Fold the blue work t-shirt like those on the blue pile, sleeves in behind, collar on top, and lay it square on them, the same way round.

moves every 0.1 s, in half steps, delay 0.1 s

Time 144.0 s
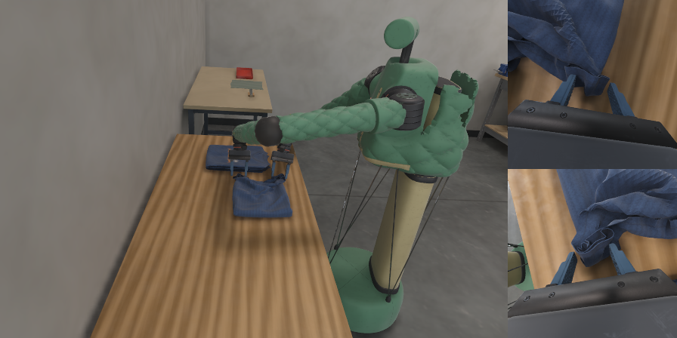C528 R546719641488586450401488502061e609690780 L495719639502587450400500496060e526620555

R502478514502500500500 L502478514
R500472518504500502500 L502470516502500500500
R500466518504500502500 L500464518504500502500
R501458512506502499500 L500456514506504501500
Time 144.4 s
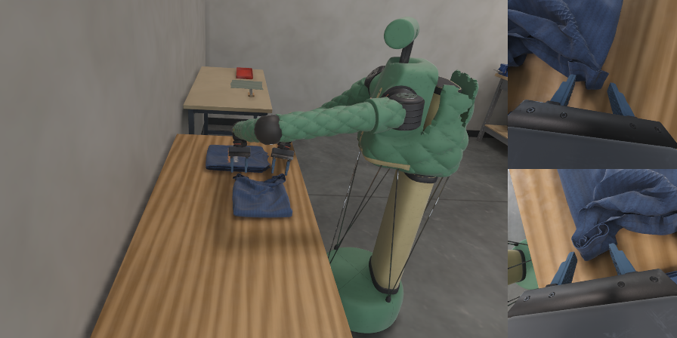C528 R546714645488587452401487502061e609687782 L495713643502588452400500495060e526618556

R503450506508506497500 L501450506508508501500
R501448494510512497500 L501448494510512499500e502472478
R502450484512514497500 L504450485512516499500
R503452475513518494500 L504452477512520499500
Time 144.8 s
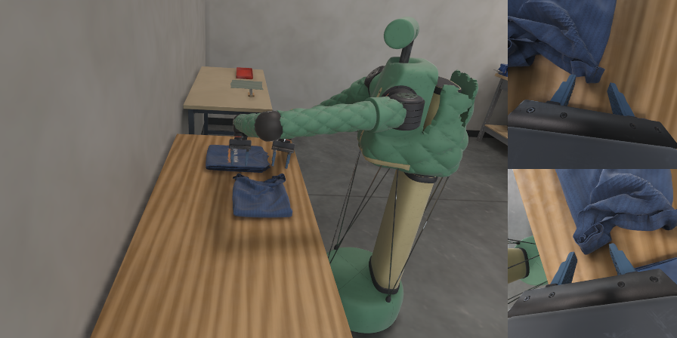C528 R546703645486590458401489509061e602684779 L494703643499591458400500503060e526611550

R503456472513522494500 L503458470512524499500
R502462464511524495500 L502460464512526499500
R504468459511526495500 L504466459512528499500
R503474455511528493500 L505476455512530497500
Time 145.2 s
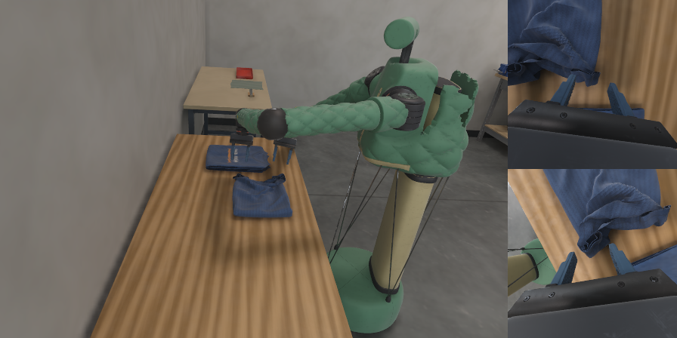C528 R546697639484593467403492522061e591684768 L495696637493594466402500519060e530607537

R503478451509530493500 L505482451510532497500
R503488449510532495500 L504488449510532497500e524494441
R504494449508532495500e457494436 L505494451510530497500e526494443
R504498449508530495500e448476445 L504498449508530495500
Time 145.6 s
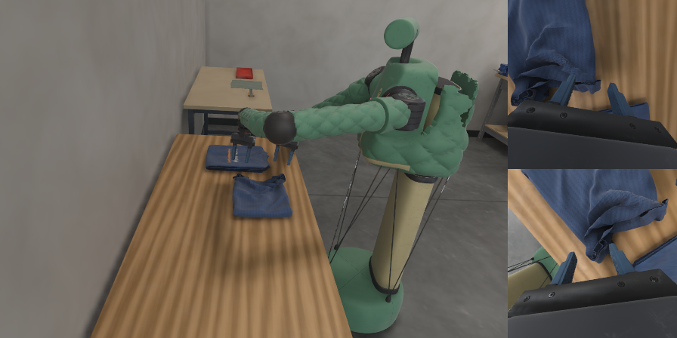C528 R547693629483596478410494543061e582685753 L495693627488596475409500542060e535604522

R503500451508530495500e444468452 L507502451506530495500
R503504453506530495500e451466453 L505504453506530495500
R503504453503530494500e453466455 L505506453506530495500
R503506453503528494500e457466452 L505506453506530495500
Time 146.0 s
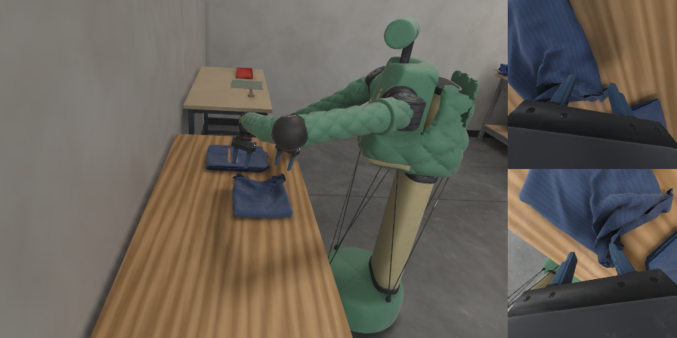C528 R547694618483598486422495562061e571678742 L496694616487598483421500561060e542604509

R503508453505528493500e458468450 L505508453506528495500
R505508453503530494500e460466450 L505508453506528495500
R505510455503530494500e465468452 L507512453506530495500
R503510455503530494500e466468449 L505510453504530496500
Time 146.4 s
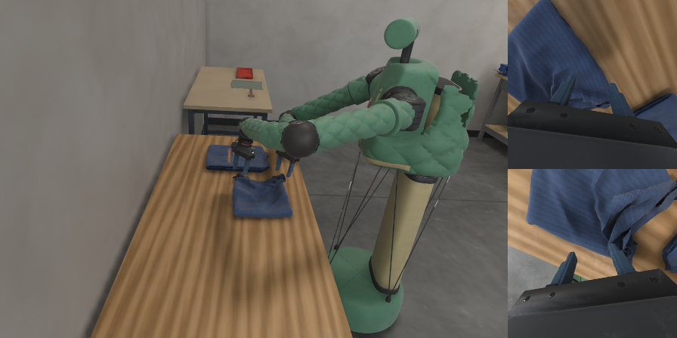C528 R547697606486599494439496579061e562671732 L496697604488599491438500579060e549604498

R503510453503530494500e468468449 L505512453503530494500
R503510453501530494500e472470451 L505512455503530494500
R503510455501530494500e474470450 L505512455503530494500
R503512455501530492500e478474450 L505510455503530494500
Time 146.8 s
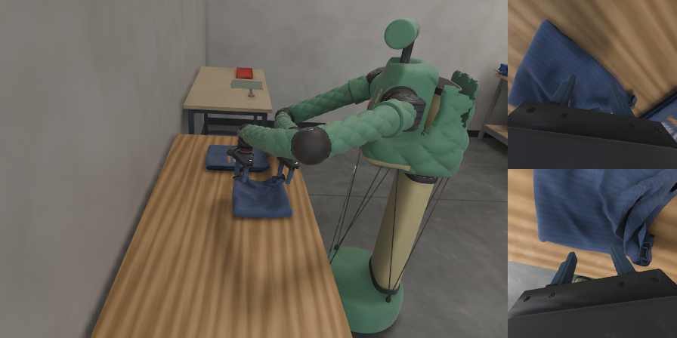C528 R547700597489599498456497590061e556664721 L497700595490599495455500589060e556605490

R505512455499530492500e488494449 L505512455503530494500
R503512457499528494500 L503512457503528494500
R504512461499526494500 L506512461501526492500
R502508466499522494500 L504508465501524494500
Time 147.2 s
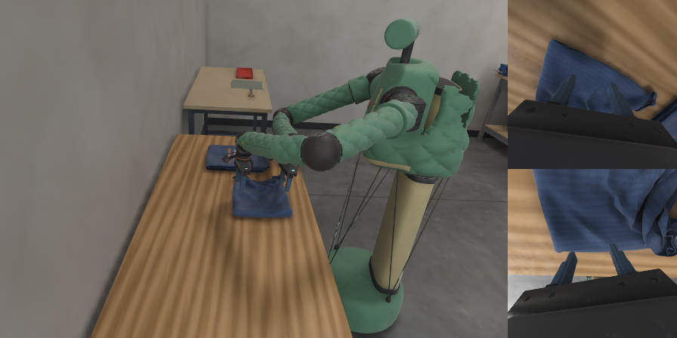C528 R547703587495600501478498598061e555665711 L497703584496600499477500597060e562606484

R503508470499520494500e498500466 L503508470502522496500
R503506474500518496500e491484473 L503504475500518496500
R504504479500516496500e490484479 L504504479500514496500
R502504486498512498500e496496482 L502502486500512498500
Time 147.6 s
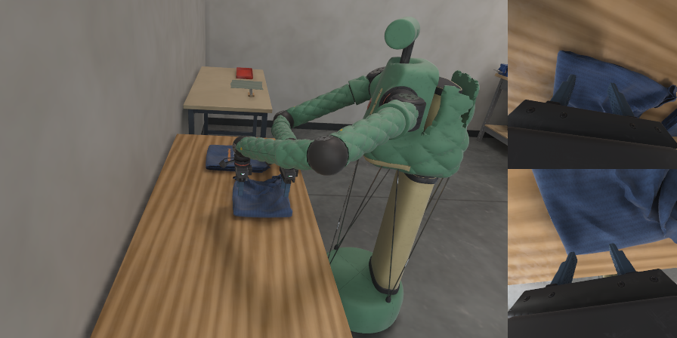C528 R547705581499600501491499600061e554664705 L498705579499600500490500600060e565606481

R503502490498508498500 L503500490500508498500
L504498496500504498500
R502498500
hold
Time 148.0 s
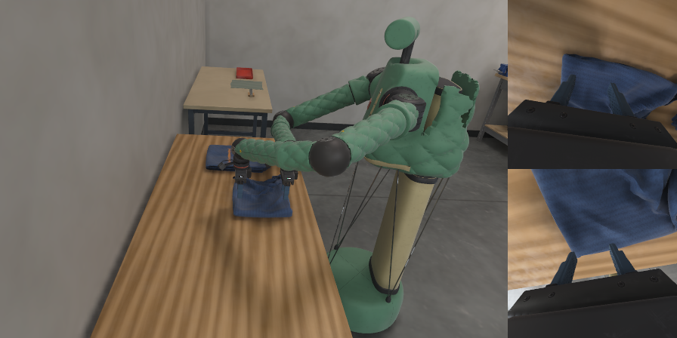C528 R548706579500600500496500600061e554664704 L498706577500600500495500600060e566606480

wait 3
R502496504
hold
R502498504
hold
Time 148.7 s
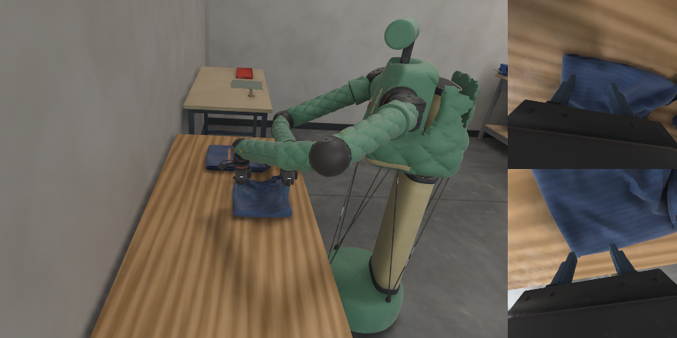C528 R547706579500600500495500600061e554664704 L498706577500600500495500600060e566606480

hold
hold
R504504504 L502504500
R504514504 L502514500
R504524504 L502524498
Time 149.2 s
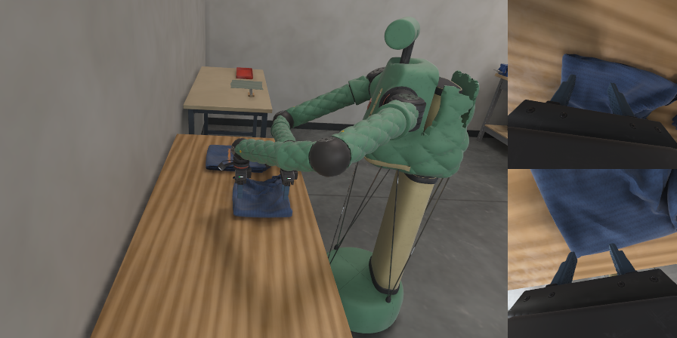C528 R548707580500600500495500600061e554665705 L498707577500600500495500600060e566607480

R502530504 L502530498
R502532504 L504532498
R505534506 L504534498500502502500e489512511
R507534505 L504532498e489510511
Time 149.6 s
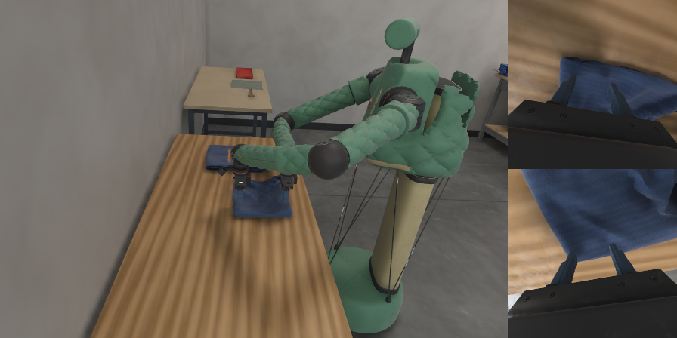C528 R548714580500600500496500600061e556668706 L498714576500600500495500600060e565610481

R504534504 L504532498e489516511
R502526504 L504526498e491522511
R502518504 L502518498
R502508502 L502508498
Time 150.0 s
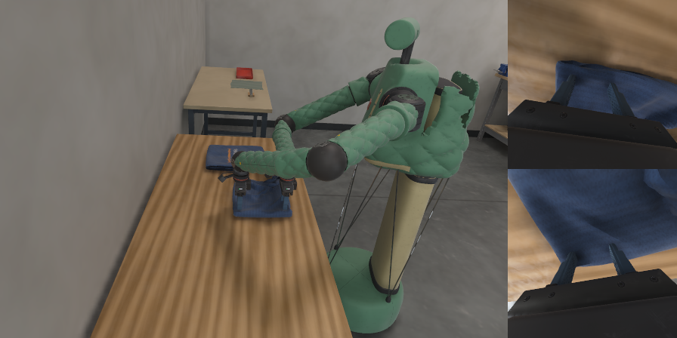C528 R548721581500600500495500600061e557670706 L498721575500600500496500600060e565612482

R504504502
hold
hold
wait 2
R502500502 L502500502
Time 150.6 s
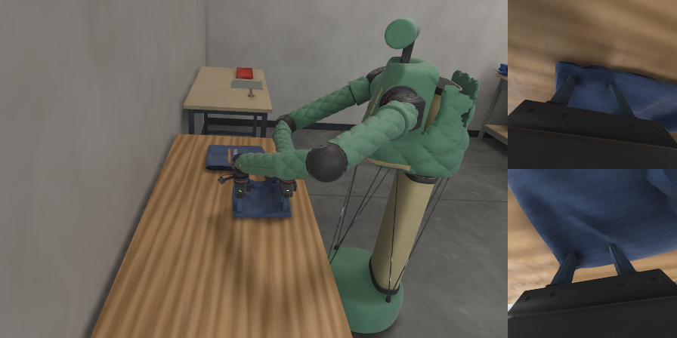C528 R548722581500600500496500600061e558671706 L498722575500600500496500600060e565612482

R502504502 L502502502
R502506502 L502502502
R502504502 L502502502
R502504502 L502502502
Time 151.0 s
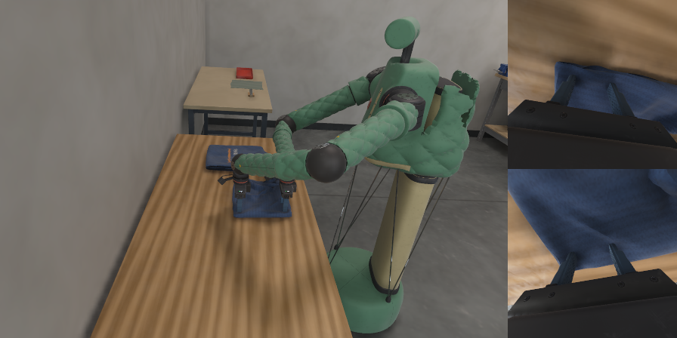C528 R548723581500600500496500600061e558671706 L498723575500600500496500600060e564613482

R502504502 L502502502
R502504502 L502502502
L502502502
R502502502
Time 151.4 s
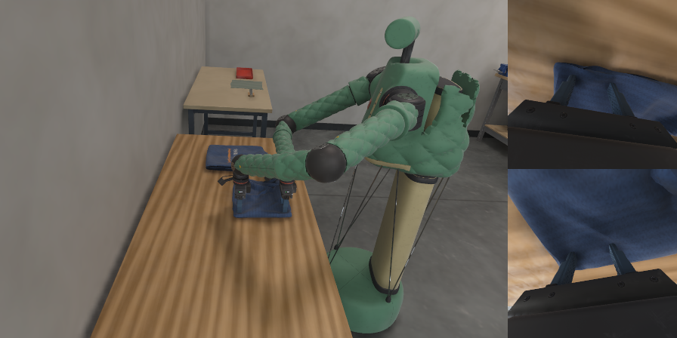C528 R549724581500600500496500600061e558671706 L498724575500600500496500600060e564613482

R500502502 L502500502
R500504502 L502502502
hold
R502502502
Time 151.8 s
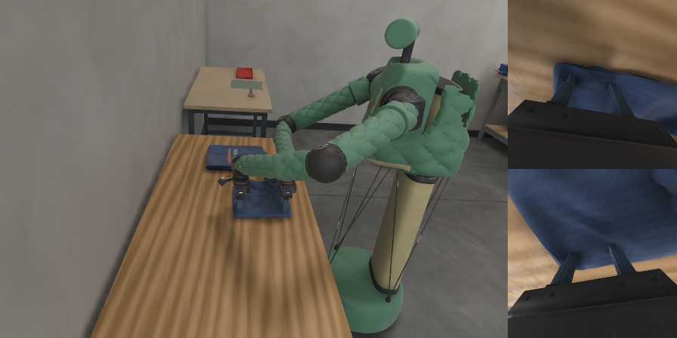C528 R548725581500600500496500600061e558672706 L498724575500600500496500600060e564613482

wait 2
L502500502
L502502502
R502504502
hold
L502502500
hold
L502502502
hold
L502502502498500500500
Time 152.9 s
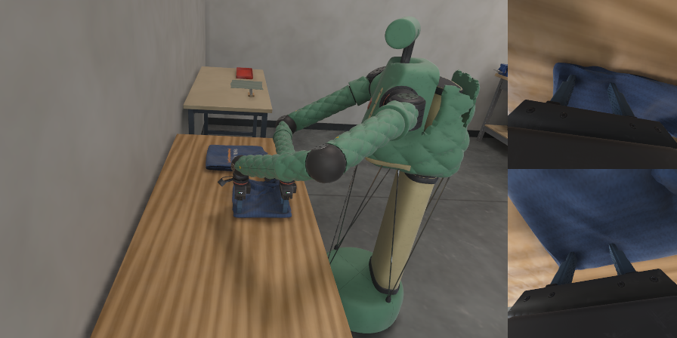C528 R549725581500600500496500600061e558672706 L498725575500600500496500600060e564614482

hold
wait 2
R500504502500500502490 L502502500500500500490
R500504502500500502490 L502502500500500500490
R502502502500500500490 L502502502500500500490
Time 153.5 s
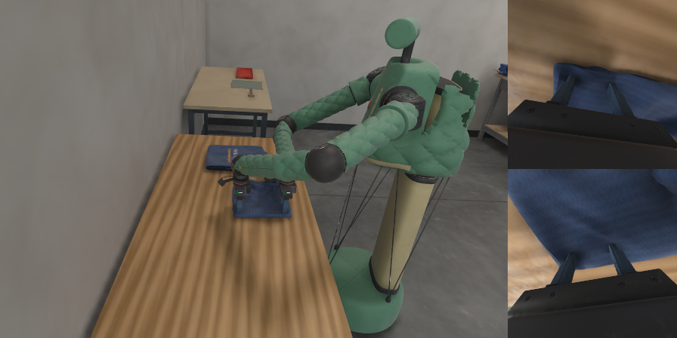C528 R548725581500600500495500600051e558672706 L498725575500600500496500600052e564614482

R502504502500500500490 L502502502500500500490
R502504502500500500490 L502502500500500500490
R502504502500500500490 L502502500498500500490
R502504502500500500490 L502502502498500500490
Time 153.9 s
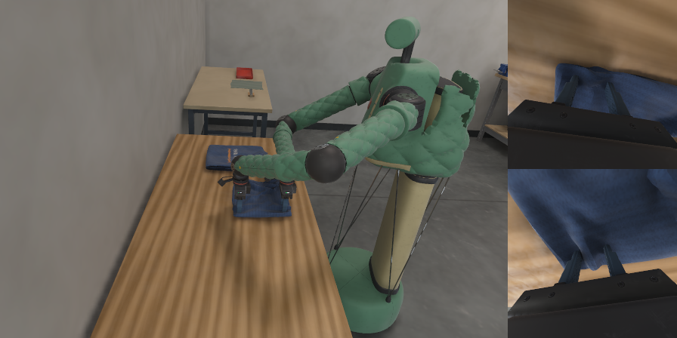C528 R548725581500600500496500600041e558672706 L498725575500600500496500600041e564614483

R502502502500500502490 L502502502500500500490
R502504502500500502490 L502502500500500500490
R502504502500500500490 L502502500500500500490
R502504502500500500490 L502504500498500500490
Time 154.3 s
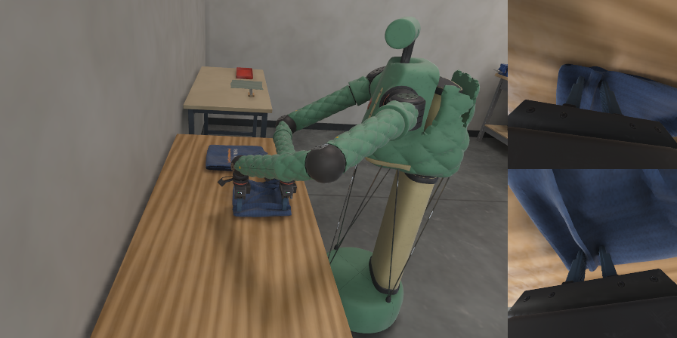C528 R548725581499600500495500600024e558671706 L498725575500600500496500600022e564614483

R502506502500500500490 L502502500498500500490
R502506502500500500491 L502502500500500500490
R502504502500500500491 L502504502500500500494
R502504502500500500492 L502502502500500502494
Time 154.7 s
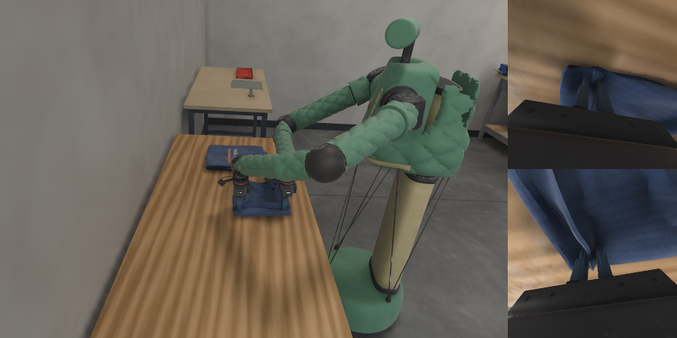C528 R548724581500600500495500600015e558671706 L498725575500600500496500600005e564614483

R502504502500500500492
R502506502498500500493 L502504500500500500500
R502504502498500500493
R502504502500500500493 L502502502
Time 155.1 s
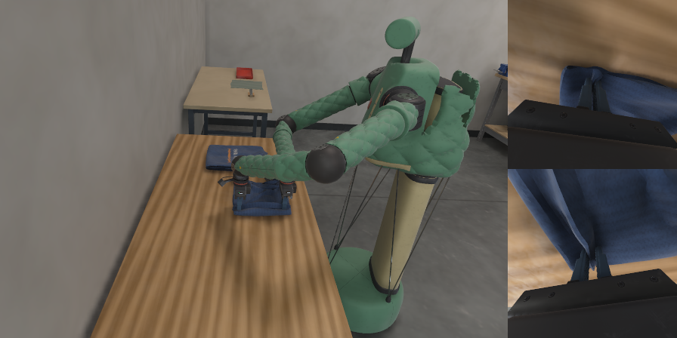C528 R548724581500600500495500600014e558671706 L498725575500600500496500600005e564614482

hold
hold
hold
hold
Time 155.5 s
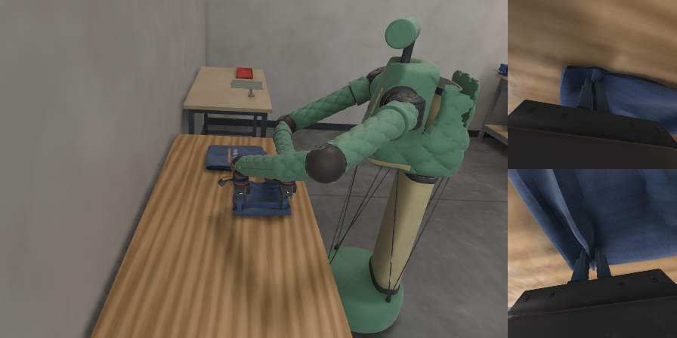C528 R548724581500600500495500600014e558671706 L498725575500600500496500600005e564614483

hold
L502504500
hold
hold
R502504502
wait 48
R502500502498502500500 L502498502
R502496502 L502494502
R502490502 L502488502498498500500
R504484502 L502482504
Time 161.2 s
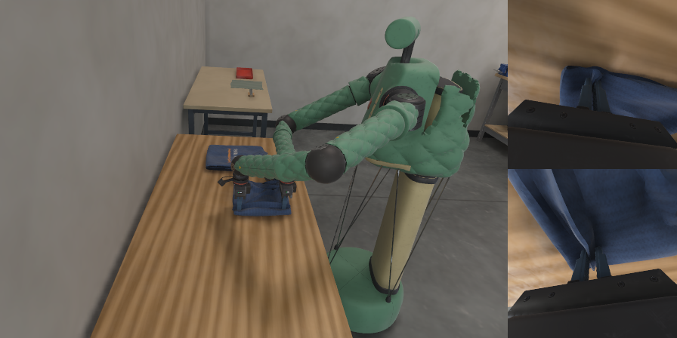C528 R548724581500600500496500600013e558671707 L498724575500600500496500600005e564614482

R504480504 L502476504
R504476504 L504472504
R502472504 L505470506
R502468504 L503468506
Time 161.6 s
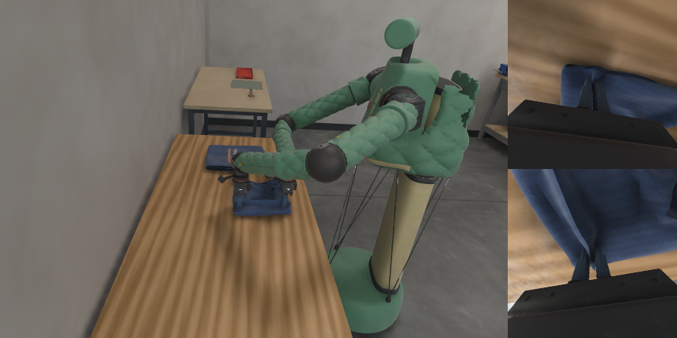C528 R548719581500600500496500600012e557669707 L498719575500600500495500600004e565612482

R502466504 L501466506
R500464504 L501462506
R500460504 L501458508
R503456506 L503456508
